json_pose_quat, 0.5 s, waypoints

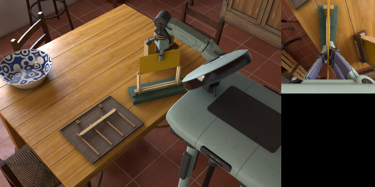R 610 -254 261, 0 -1 -100, 88 -47 0, 2. Camera -221 766 1406, 47 -49 -74, -72 -70 1
{"arm": {"position": [0.610, -0.254, 0.261], "rotation": [0.003, 0.856, 0.517, -0.002], "gripper": 0.002}}

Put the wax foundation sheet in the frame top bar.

{"arm": {"position": [0.610, -0.254, 0.195], "rotation": [0.003, 0.856, 0.516, -0.001], "gripper": 0.000}}
